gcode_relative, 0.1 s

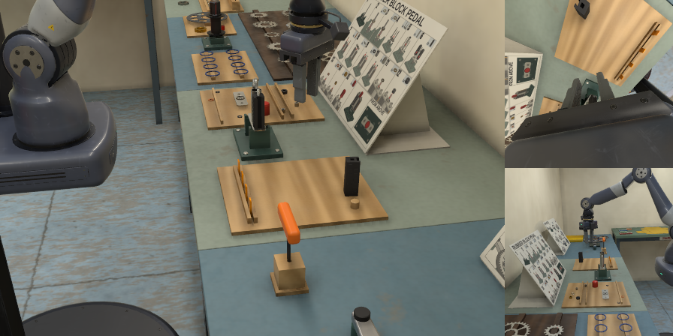R 554 -132 1027, 0 1 -100, -73 -68 0, 32. Base. Camera 295 -1205 1456, 13 87 -47, 99 -15 -2

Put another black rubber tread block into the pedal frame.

G91 G1 X5.4 Y-9.4 Z-1.9 A0.1 B0.1 C3.6 S31.6
